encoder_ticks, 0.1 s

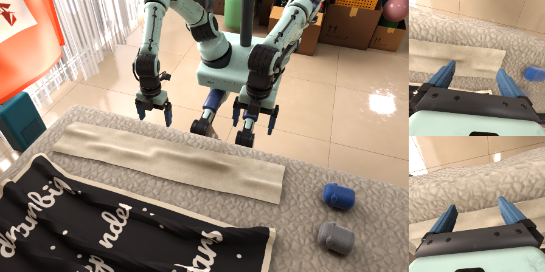R joints -14 23 -9 89 -21 58 14, 418 -188 621, 0 0 -100, 0 100 0, 94. L joints -20 25 -7 64 -19 81 12, 456 165 739, 0 0 -100, 0 100 0, 94. Torso joints 30. Camera 1129 247 1380, -65 -23 -72, -33 94 0
1885,2310,1946,3059,1811,2704,2203,94,1824,2338,1967,2777,1826,2973,2188,94,30

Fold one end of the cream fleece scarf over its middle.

1906,2313,1947,3038,1821,2702,2174,86,1840,2338,1963,2794,1828,2938,2183,84,30
